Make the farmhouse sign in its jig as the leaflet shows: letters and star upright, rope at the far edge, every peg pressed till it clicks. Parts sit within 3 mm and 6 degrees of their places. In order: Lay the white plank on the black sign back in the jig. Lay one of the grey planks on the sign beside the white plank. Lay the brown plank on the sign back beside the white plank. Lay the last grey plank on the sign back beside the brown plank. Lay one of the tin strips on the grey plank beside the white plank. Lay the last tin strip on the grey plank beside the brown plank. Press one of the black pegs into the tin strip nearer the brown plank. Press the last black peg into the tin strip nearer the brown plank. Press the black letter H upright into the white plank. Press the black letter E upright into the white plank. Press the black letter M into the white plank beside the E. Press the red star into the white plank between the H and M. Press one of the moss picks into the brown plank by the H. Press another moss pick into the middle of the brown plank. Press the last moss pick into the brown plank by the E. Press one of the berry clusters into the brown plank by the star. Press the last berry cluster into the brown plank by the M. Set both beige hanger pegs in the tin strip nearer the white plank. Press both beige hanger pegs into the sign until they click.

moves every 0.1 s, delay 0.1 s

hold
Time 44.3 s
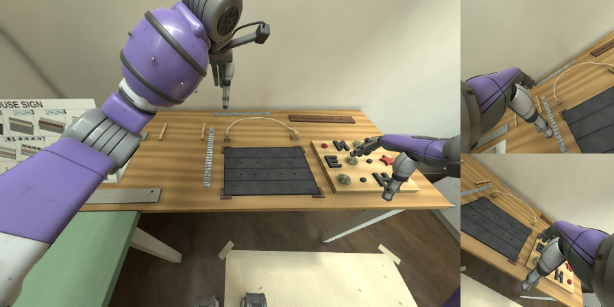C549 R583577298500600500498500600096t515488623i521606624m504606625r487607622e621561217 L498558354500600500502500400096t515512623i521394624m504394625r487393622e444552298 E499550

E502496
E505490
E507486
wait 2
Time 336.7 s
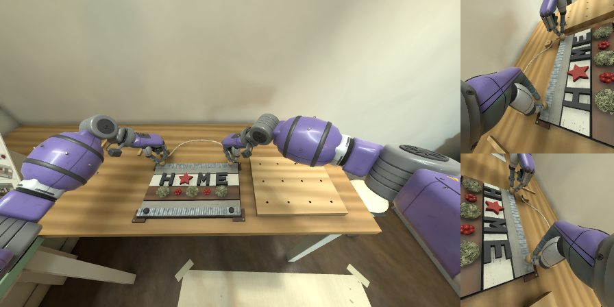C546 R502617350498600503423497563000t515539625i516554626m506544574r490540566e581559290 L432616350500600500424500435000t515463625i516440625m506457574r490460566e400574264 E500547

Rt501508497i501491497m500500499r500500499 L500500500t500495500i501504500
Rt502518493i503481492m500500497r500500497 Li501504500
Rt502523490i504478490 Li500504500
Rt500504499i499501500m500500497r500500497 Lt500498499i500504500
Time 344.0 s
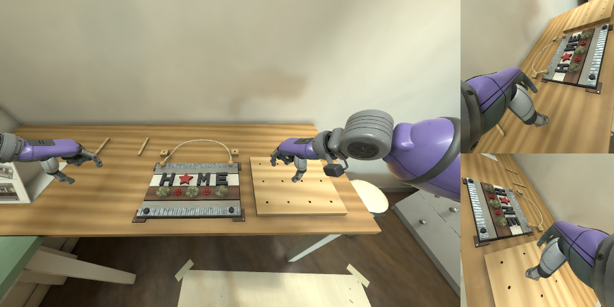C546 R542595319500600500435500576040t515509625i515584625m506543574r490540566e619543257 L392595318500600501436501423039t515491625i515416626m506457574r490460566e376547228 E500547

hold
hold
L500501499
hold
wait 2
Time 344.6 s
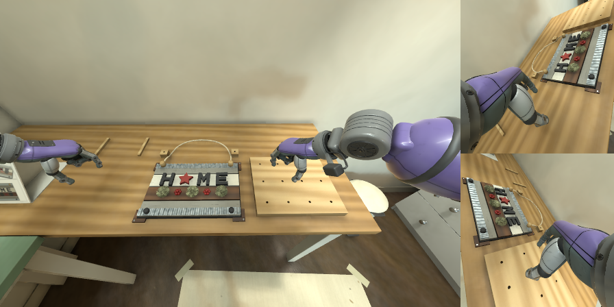C546 R542595319500600500435500576040t515509625i515584625m506543574r490540566e618544258 L392595318500600501436500423039t515491625i515416626m506457574r490460566e376547228 E500547

hold
hold
hold
hold
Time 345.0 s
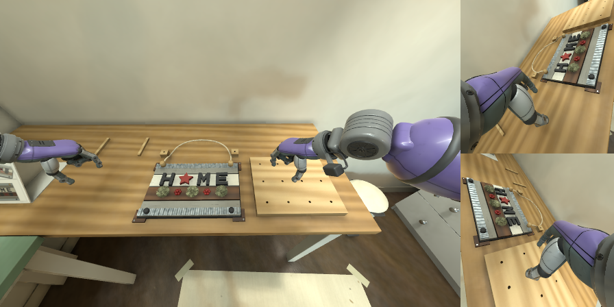C546 R542595319500600500435500576040t515509625i515584625m506543574r490540566e618544258 L392595318500600501436501423039t515491625i515416626m506457574r490460566e376547228 E500547

hold
hold
hold
hold
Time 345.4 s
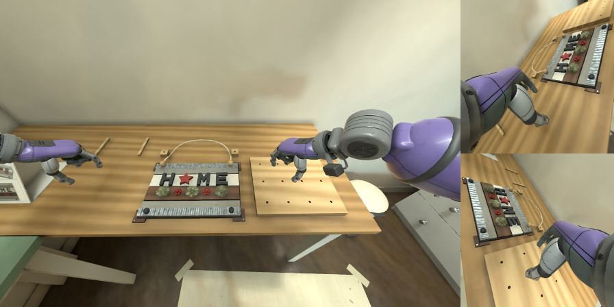C546 R542595319500600500435500576040t515509625i515584625m506543574r490540566e618544258 L392595318500600501436501423039t515491625i515416626m506457574r490460566e376547228 E500547

done
